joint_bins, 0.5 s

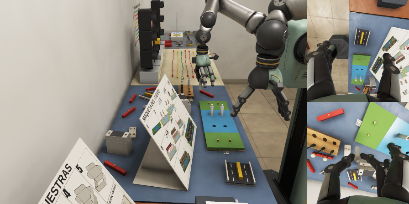R joints 124 45 -118 132 -72 15 62, 407 -207 150, 0 0 -100, -36 93 0, 10, tips 0 -16 144, 23 78 145, 0 12 146, -23 78 145. L joints 8 131 3 131 -68 37 -48, 349 399 266, 0 0 -100, 100 -8 0, 126, tips 0 76 145, 23 -74 147, 0 -74 147, -23 -74 147. Torso joints 631. Base. Camera 676 1082 636, -1 -90 -43, -100 2 -3

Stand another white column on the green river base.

116 76 149 119 140 131 181 0 128 128 128 128 128 128 128 128 128 128 128 128 128 128 128 128 128 128 128 255 128 128 128 128 128 128 128 128 128 128 128 128 128 128 128 128
